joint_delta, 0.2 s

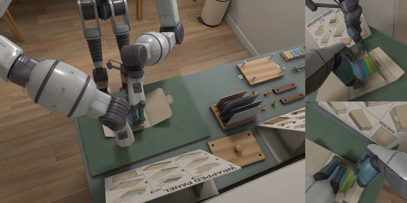R joints 106 30 -117 89 93 -62 59, 655 -69 56, -62 4 -79, 79 2 -62, 0, tips 30 54 100, 26 59 153, 9 55 93. L joints 32 16 -38 120 0 -90 45, 584 -11 59, 4 -10 -99, -100 -2 -4, 88, tips 21 -4 153, 30 -113 155, 5 -112 155. Torso joints 525. Base. Camera 1029 -133 940, -46 22 -86, 30 95 8

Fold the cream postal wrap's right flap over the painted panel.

R507511503504503494519500t500501500i498507502m500500500 L501499502497504499499503t499502501i500497500m501497500 B500500500
